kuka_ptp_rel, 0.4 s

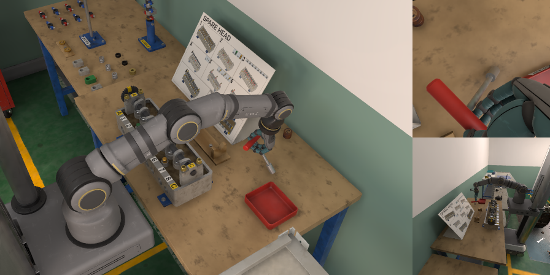R joints 2 65 -5 45 16 76 62, 601 39 108, -26 71 -65, 22 -62 -76, 14, tips 13 26 104, 18 53 105, 3 53 105. Torso joints 586. Base. Camera -59 -666 1101, 39 58 -72, 83 -55 2

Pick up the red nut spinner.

PTP_REL {A1 1.11, A2 1.55, A3 0.66, A4 -2.80, A5 0.90, A6 2.26, A7 -0.44}
GRIP(0.0)
